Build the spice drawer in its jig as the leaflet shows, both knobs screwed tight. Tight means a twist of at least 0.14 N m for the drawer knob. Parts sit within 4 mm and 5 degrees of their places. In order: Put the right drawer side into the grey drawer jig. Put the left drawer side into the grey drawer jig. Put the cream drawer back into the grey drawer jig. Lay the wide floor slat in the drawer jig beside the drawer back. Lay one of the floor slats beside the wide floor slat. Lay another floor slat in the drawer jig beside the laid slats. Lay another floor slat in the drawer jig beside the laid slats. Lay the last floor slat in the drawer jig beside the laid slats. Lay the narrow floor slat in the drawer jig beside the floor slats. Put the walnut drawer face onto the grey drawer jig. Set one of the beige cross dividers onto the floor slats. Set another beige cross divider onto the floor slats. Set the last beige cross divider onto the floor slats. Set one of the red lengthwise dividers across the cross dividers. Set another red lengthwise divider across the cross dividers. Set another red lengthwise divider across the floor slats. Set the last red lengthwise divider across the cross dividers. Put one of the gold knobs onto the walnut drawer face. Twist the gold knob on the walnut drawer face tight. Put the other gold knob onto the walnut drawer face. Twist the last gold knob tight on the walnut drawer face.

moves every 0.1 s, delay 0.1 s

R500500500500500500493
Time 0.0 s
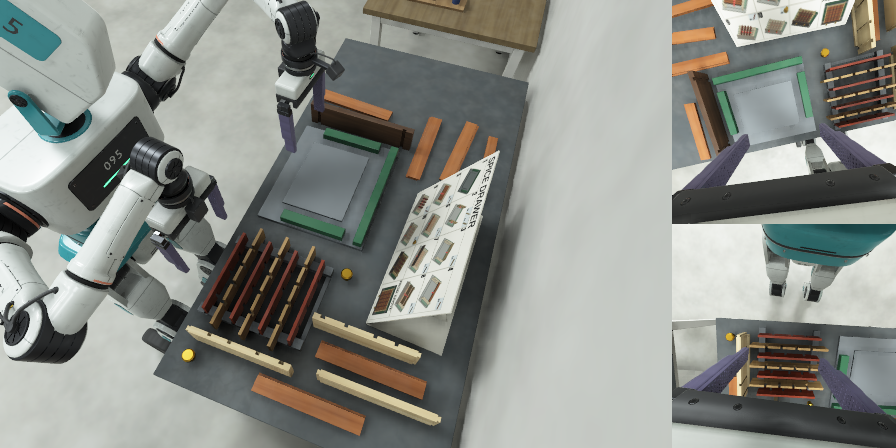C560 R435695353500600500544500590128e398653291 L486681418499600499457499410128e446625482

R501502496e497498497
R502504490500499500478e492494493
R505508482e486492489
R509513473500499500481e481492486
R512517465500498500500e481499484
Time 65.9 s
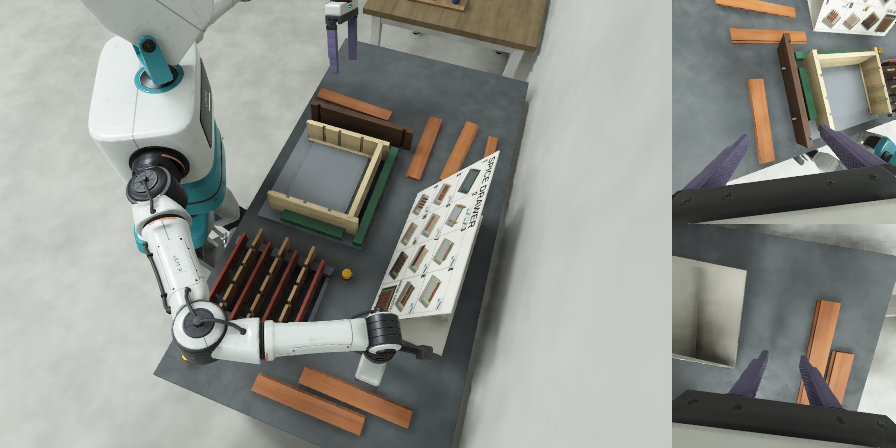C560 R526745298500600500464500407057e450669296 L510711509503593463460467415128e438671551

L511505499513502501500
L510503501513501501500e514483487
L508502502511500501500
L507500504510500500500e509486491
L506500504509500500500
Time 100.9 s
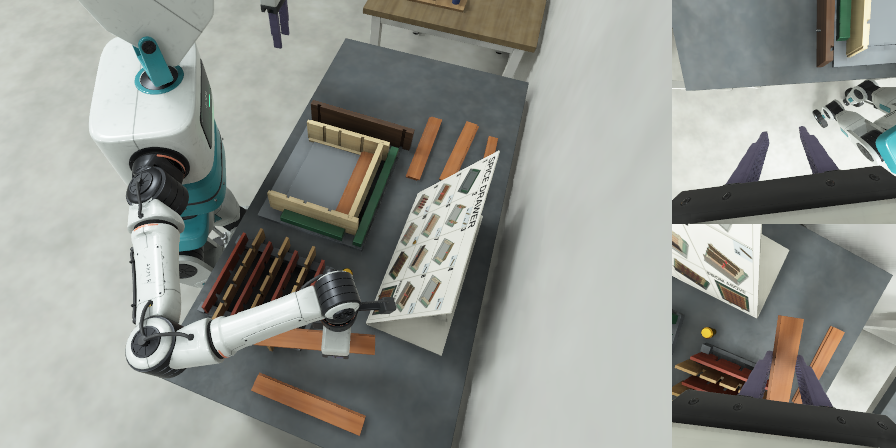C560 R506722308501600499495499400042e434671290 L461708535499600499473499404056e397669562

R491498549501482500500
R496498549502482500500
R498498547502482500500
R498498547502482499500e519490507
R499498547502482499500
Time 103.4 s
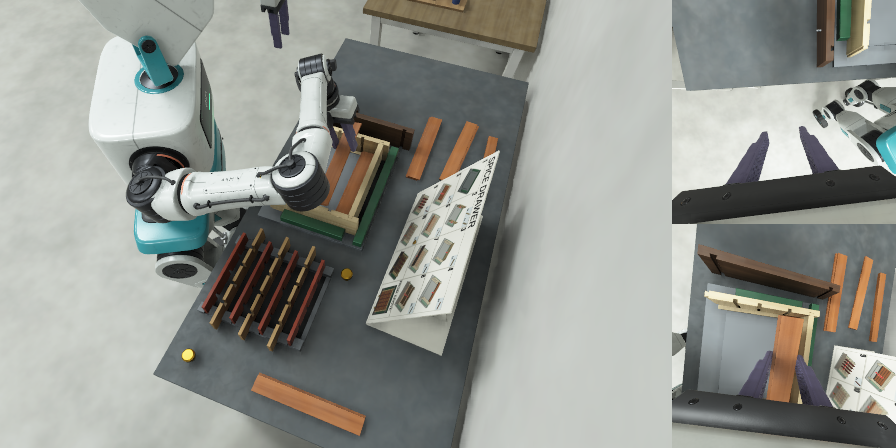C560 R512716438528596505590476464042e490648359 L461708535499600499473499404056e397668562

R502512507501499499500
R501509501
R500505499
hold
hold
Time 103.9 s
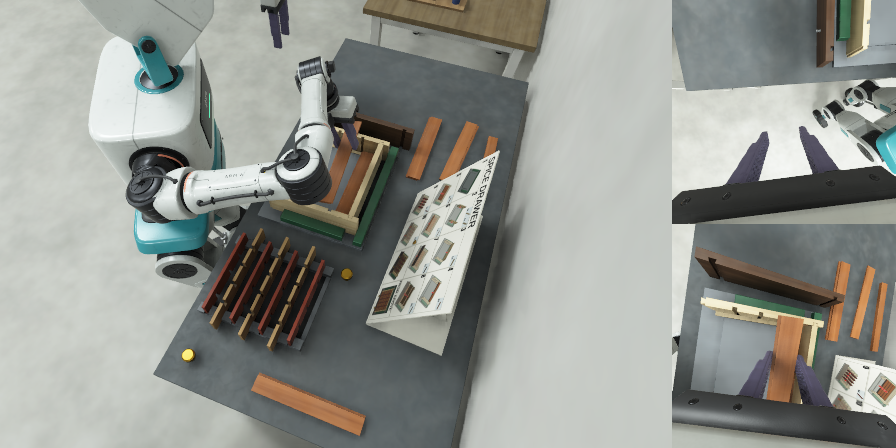C560 R513721442530595506590474465042e491650362 L461708535499600499473499404056e397668562

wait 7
R500501499499500500500
R500502498
R500503498
R500504498
R500504499
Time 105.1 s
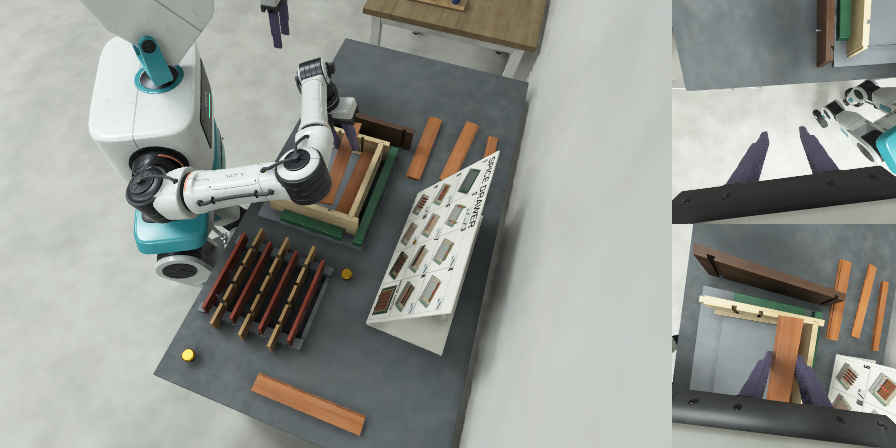C560 R513722441530595505590474466042e491651362 L461708535499600499473499404056e397668562

R500505500
R500506500
R499506500
R499505500
R500506500
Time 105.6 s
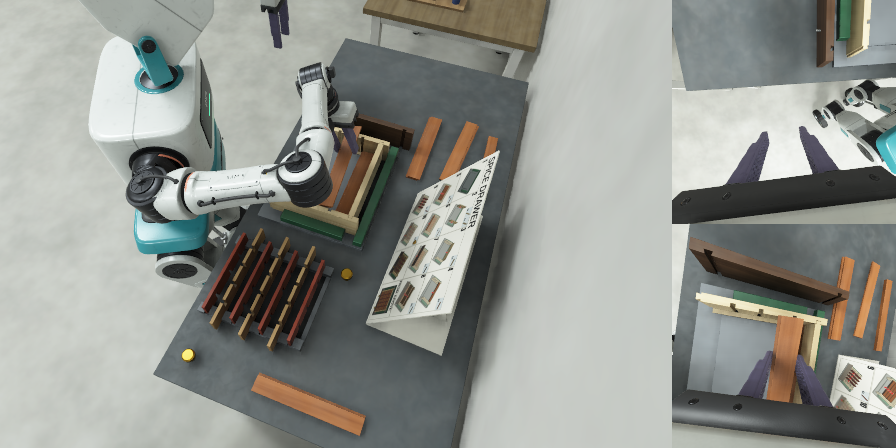C560 R513725441530595505590474466042e491652362 L461708535499600499473499404056e397668562

R500506500
R500506500
R500506500
R500506500
R500506500
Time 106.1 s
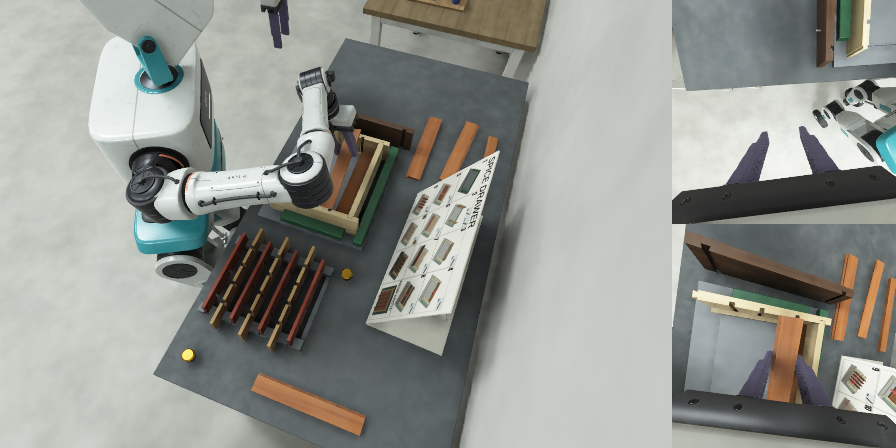C560 R513728441530595505590474466042e491654363 L461708535499600499473499404056e397668562

R500505500
R500505500
R500505500
R500506500
R500506499
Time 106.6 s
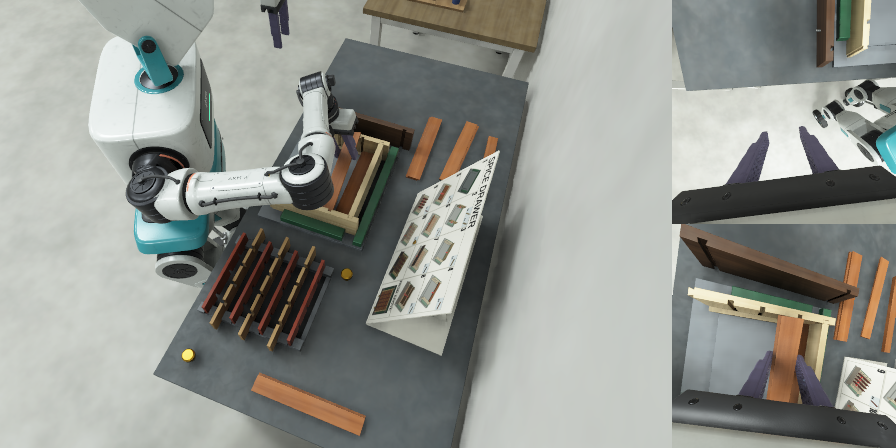C560 R513731441530595505590474466042e492655363 L461708535499600499473499404056e397668562

R499506499
R499505499
R500505499
R500506499499500501500
R500506499
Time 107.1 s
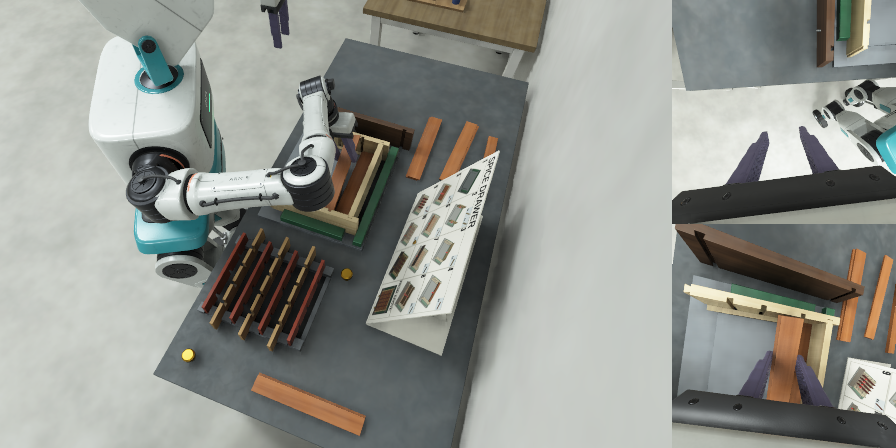C560 R513734441530595505590474466042e492657363 L461708535499600499473499404056e397668562

R500506499498500500500
R500506499498500500500
R500506499497501501500
R500506499
R499506499498501501500
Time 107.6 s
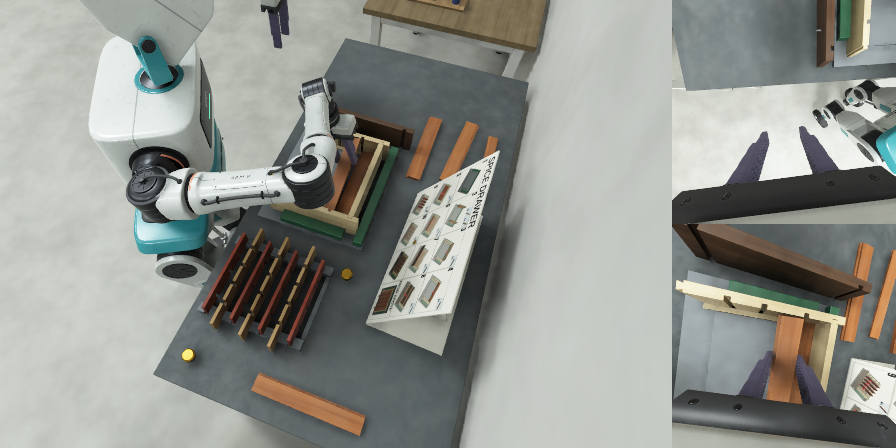C560 R513737441529596502590474466042e492658365 L461708535499600499473499404056e397668562

R500506498497501501500
R500506498497501502500
R500506498497501501500
R499506498497501501500
R499506499497501501500
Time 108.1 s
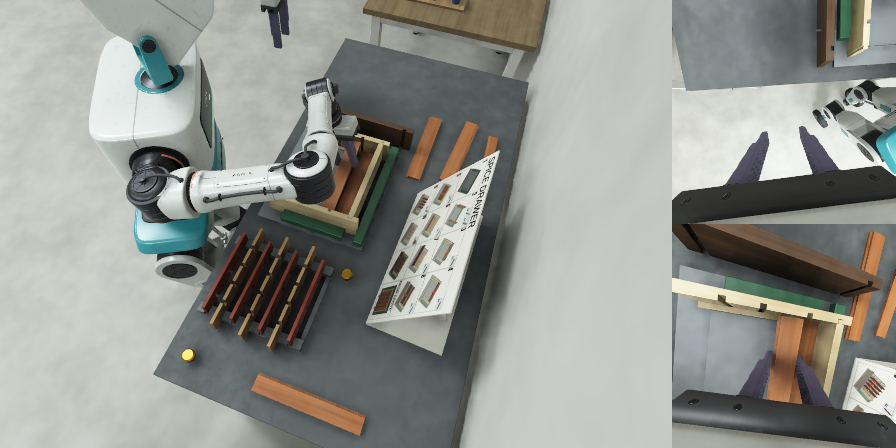C560 R514741441527596497591474466042e493660369 L461708535499600499473499404056e397668562

R499507498497502501500
R500507498497502501500
R499507498
R499506498498501501500
R500504498
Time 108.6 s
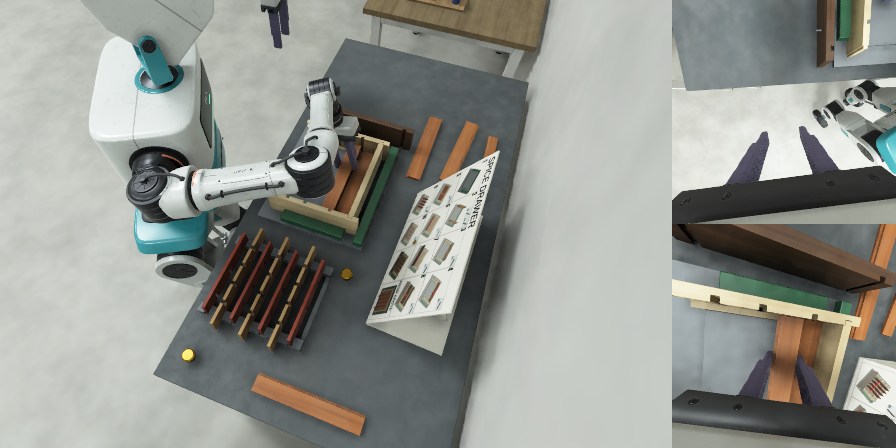C560 R514744441525596492590474466042e493661373 L461708535499600499473499404056e397668562

R500503498
R499503498
R499503498e500498499
R500500500
R500499499
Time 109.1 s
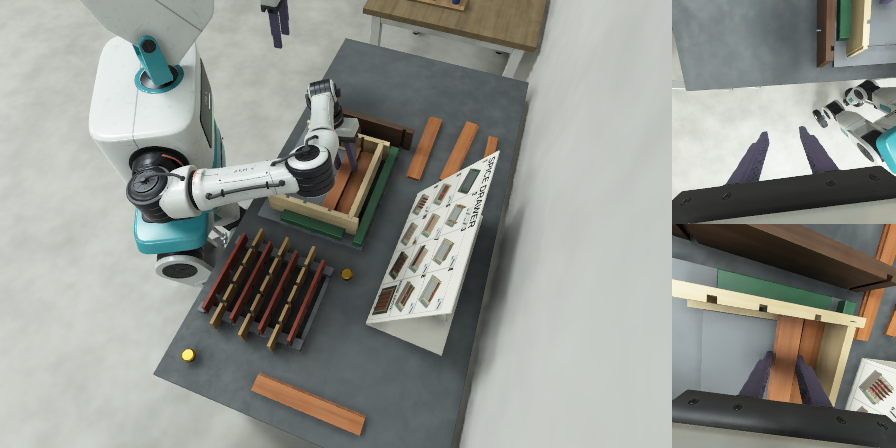C560 R514745441525596490591474467042e493662374 L461708535499600499473499404056e397668562

hold
hold
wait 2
R499499498
hold
hold
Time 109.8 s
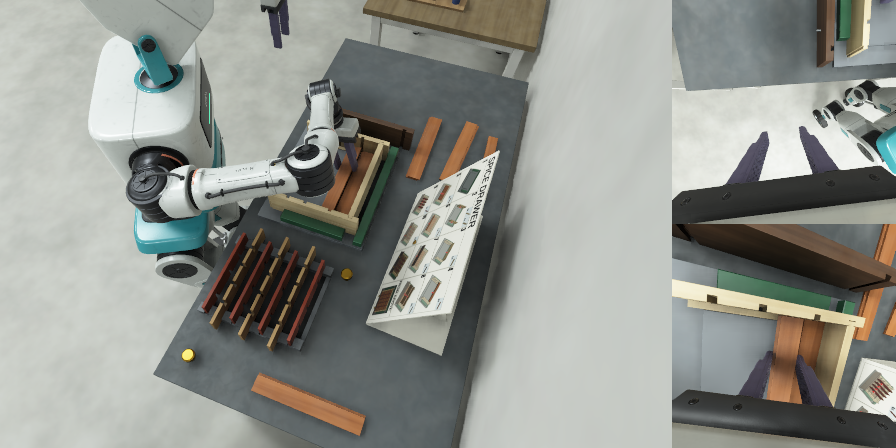C560 R514745441525596491590474466042e493661374 L461708535499600499473499404056e397668562

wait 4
R499500498500501501500
R500501498
R500501499500501501500
R499501499
R499501500
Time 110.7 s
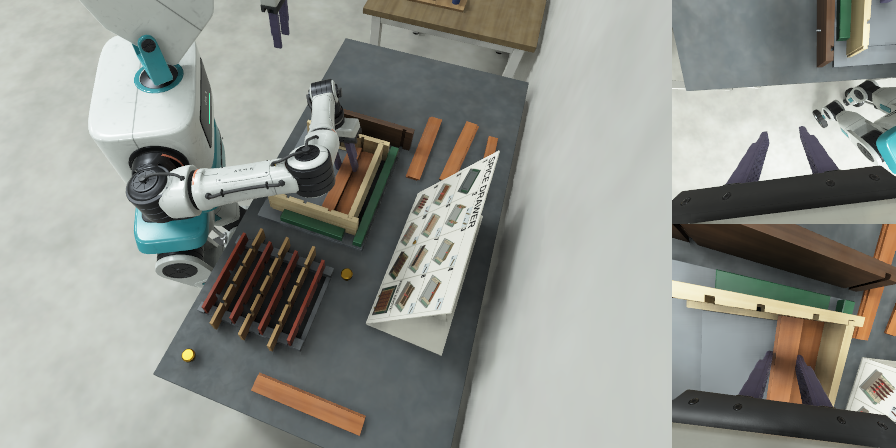C560 R514745441524597491590475466042e493661373 L461708535499600499473499404056e397668562

R499502499
R499502499
R500502499
R500500500
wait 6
R500500499
hold
hold
hold
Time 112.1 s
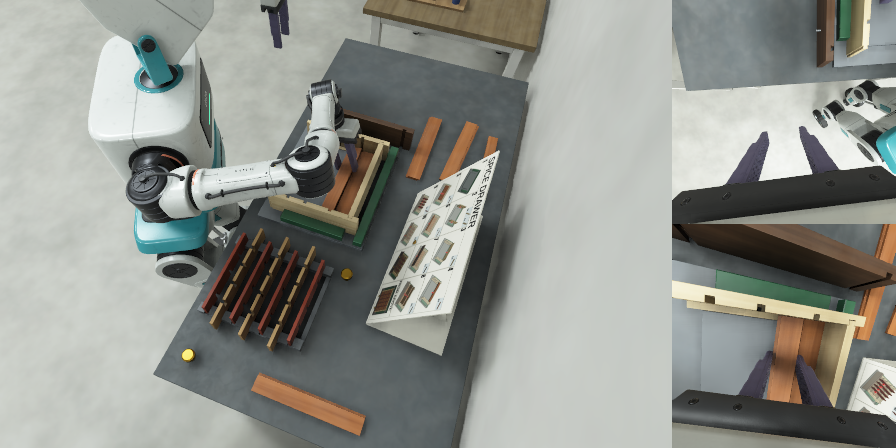C560 R514745441524597491590475465042e493662373 L461708535499600499473499404056e397668562

hold
R499500499500500500514
R499500499500500500506
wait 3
R500501501
hold
R500500501
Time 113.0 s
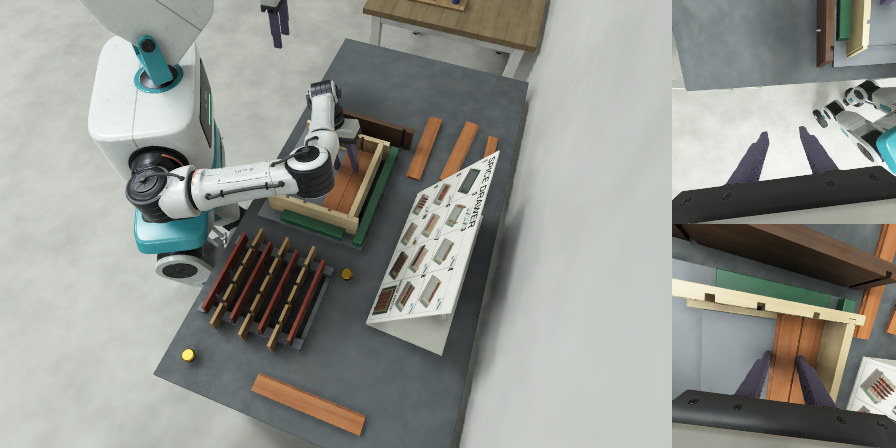C560 R514745440524597491590475465047e493661373 L461708535499600499473499404056e397668562

hold
hold
R500499500
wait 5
R501501500
R502500499
R502500499
